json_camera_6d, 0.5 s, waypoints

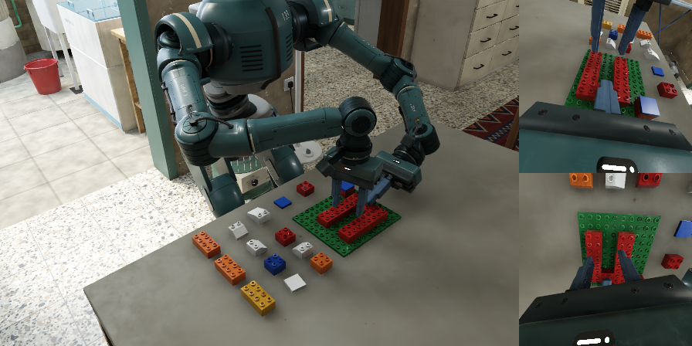R 190 69 879, 4 84 55, -80 -30 52, 44. L 251 61 939, -70 68 -23, -62 -41 67, 0. Base. Camera 626, -4 -83 -56
{"right": {"position": [0.190, 0.069, 0.879], "rotation": [-0.594, 0.462, -0.658, -0.803, -0.298, 0.516], "gripper": 0.044}, "left": {"position": [0.251, 0.061, 0.939], "rotation": [-0.362, -0.611, -0.704, -0.620, -0.406, 0.671], "gripper": 0.000}, "base": [0.000, 0.000, 0.000]}

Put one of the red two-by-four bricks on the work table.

{"right": {"position": [0.204, 0.101, 0.873], "rotation": [-0.783, 0.376, -0.495, -0.620, -0.414, 0.667], "gripper": 0.044}, "left": {"position": [0.252, 0.069, 0.947], "rotation": [-0.368, -0.597, -0.713, -0.620, -0.414, 0.667], "gripper": 0.000}, "base": [0.000, 0.000, 0.000]}
